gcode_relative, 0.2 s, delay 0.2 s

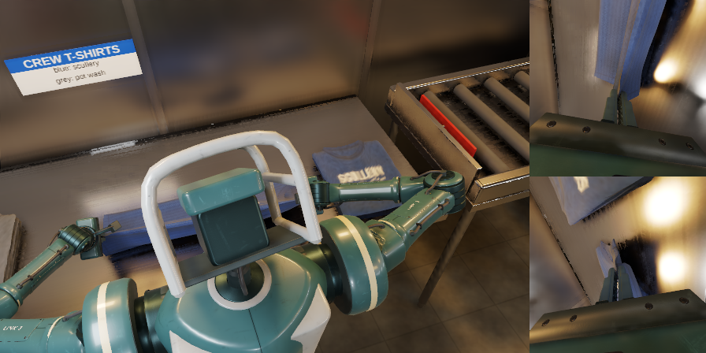R 462 -299 952, 61 -7 -79, -78 9 -62, 4. L 537 328 934, 60 -8 -80, -79 9 -61, 4. Base. Camera -301 43 1925, 66 -19 -72, -31 -95 -4

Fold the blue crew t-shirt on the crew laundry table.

T1 G91 G1 X-0.2 Y0.7 Z-0.6 A0.0 B0.0 C0.0 S6.2
T2 G91 G1 X-0.4 Y0.1 Z-0.8 A0.0 B0.0 C0.0 S0.0
